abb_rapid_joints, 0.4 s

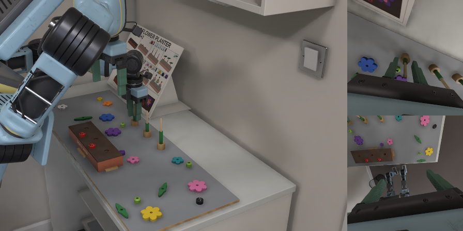R joints 15 141 48 114 -38 86 -129, 375 -214 336, 0 0 -100, 0 -100 0, 110. L joints 121 5 -98 47 96 -85 42, 653 67 50, -1 0 -100, 0 -100 0, 36. Torso joints 354. Base. Camera -214 -1161 784, 59 68 -44, 76 -65 1
T_ROB_R: MoveAbsJ [14.7,141.1,47.5,114.1,-37.9,86.0,-128.5], vmax, fine, tool0;
T_ROB_R: g_MoveTo 110.0;
T_ROB_L: MoveAbsJ [121.4,4.9,-97.9,47.4,96.1,-84.8,42.2], vmax, fine, tool0;
T_ROB_L: g_MoveTo 35.9;
Set_torso [354.0];
Set_base [0.0,0.0,0.0];

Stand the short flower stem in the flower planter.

T_ROB_L: MoveAbsJ [121.0,4.9,-97.9,47.4,95.8,-84.3,42.2], vmax, fine, tool0;
Set_base [0.0,0.2,0.0];
